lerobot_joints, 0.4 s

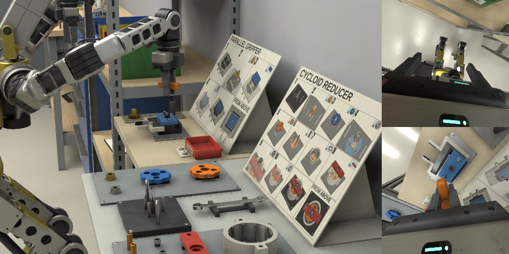R joints 140 56 -122 82 -66 105 73, 435 -376 138, 0 0 -100, 78 63 0, 17. L joints 127 33 -68 107 138 -115 92, 255 114 224, 0 0 -100, 0 -100 0, 110. Torso joints 239. Base. Camera -194 -2085 584, 36 89 -29, 92 -38 -1
{"right_j1.pos": 140.1, "right_j2.pos": 56.5, "right_j3.pos": -121.6, "right_j4.pos": 82.3, "right_j5.pos": -66.0, "right_j6.pos": 105.4, "right_j7.pos": 72.6, "right_grip.pos": 16, "left_j1.pos": 127.5, "left_j2.pos": 32.9, "left_j3.pos": -67.9, "left_j4.pos": 107.4, "left_j5.pos": 137.6, "left_j6.pos": -115.1, "left_j7.pos": 92.3, "left_grip.pos": 100, "t1.pos": 238.8, "forward.pos": 0.0, "left.pos": 0.0, "turn_left.pos": 0.0}

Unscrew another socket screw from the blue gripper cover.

{"right_j1.pos": 136.8, "right_j2.pos": 57.2, "right_j3.pos": -116.8, "right_j4.pos": 81.9, "right_j5.pos": -68.0, "right_j6.pos": 106.9, "right_j7.pos": 25.3, "right_grip.pos": 0, "left_j1.pos": 127.5, "left_j2.pos": 32.8, "left_j3.pos": -67.9, "left_j4.pos": 107.2, "left_j5.pos": 137.6, "left_j6.pos": -115.2, "left_j7.pos": 92.3, "left_grip.pos": 100, "t1.pos": 238.3, "forward.pos": -0.2, "left.pos": 0.0, "turn_left.pos": 0.0}
